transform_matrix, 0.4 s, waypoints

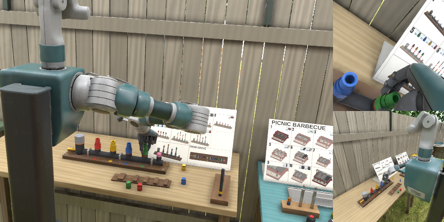R 527 -173 88, 1 1 -100, 99 -16 0, 23, tips 15 27 124, 25 64 125, 7 66 125, -10 43 56, -22 41 51. Base. Camera -869 -568 745, 93 20 -30, 22 -97 5
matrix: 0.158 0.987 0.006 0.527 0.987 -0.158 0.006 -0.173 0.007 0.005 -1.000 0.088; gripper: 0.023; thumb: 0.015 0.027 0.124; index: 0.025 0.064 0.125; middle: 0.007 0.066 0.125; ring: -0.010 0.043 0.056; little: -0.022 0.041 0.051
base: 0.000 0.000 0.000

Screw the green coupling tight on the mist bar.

matrix: 0.460 0.888 -0.006 0.526 0.888 -0.460 -0.001 -0.174 -0.003 -0.005 -1.000 0.088; gripper: 0.008; thumb: 0.017 0.050 0.116; index: 0.022 0.051 0.120; middle: 0.006 0.052 0.119; ring: -0.010 0.044 0.055; little: -0.022 0.042 0.051
